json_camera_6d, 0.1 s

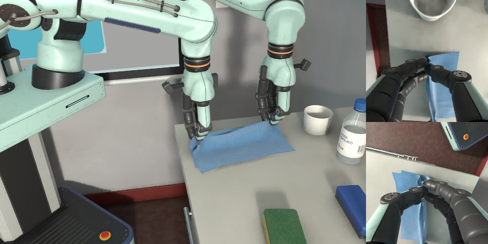R 39 25 911, 4 85 53, -29 -49 82, 0, tips 0 -9 176, 15 5 178, -15 5 178. L 241 -13 960, 3 85 52, 29 49 -82, 0, tips 0 6 176, 15 -8 178, -15 -8 177. Camera 1461, -3 -85 -53
{"right": {"position": [0.039, 0.025, 0.911], "rotation": [-0.956, 0.185, -0.228, -0.291, -0.494, 0.819], "gripper": 0.000, "thumb": [0.000, -0.009, 0.176], "index": [0.015, 0.005, 0.178], "middle": [-0.015, 0.005, 0.178]}, "left": {"position": [0.241, -0.013, 0.960], "rotation": [0.957, -0.179, 0.229, 0.289, 0.494, -0.820], "gripper": 0.000, "thumb": [0.000, 0.006, 0.176], "index": [0.015, -0.008, 0.178], "middle": [-0.015, -0.008, 0.177]}}

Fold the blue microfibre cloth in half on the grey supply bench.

{"right": {"position": [0.033, 0.030, 0.942], "rotation": [-0.956, 0.188, -0.226, -0.291, -0.496, 0.818], "gripper": 0.000, "thumb": [0.000, 0.017, 0.162], "index": [0.015, -0.013, 0.168], "middle": [-0.015, -0.015, 0.167]}, "left": {"position": [0.234, -0.008, 0.989], "rotation": [0.957, -0.178, 0.230, 0.289, 0.496, -0.819], "gripper": 0.000, "thumb": [0.000, -0.020, 0.161], "index": [0.015, 0.013, 0.168], "middle": [-0.015, 0.012, 0.168]}}
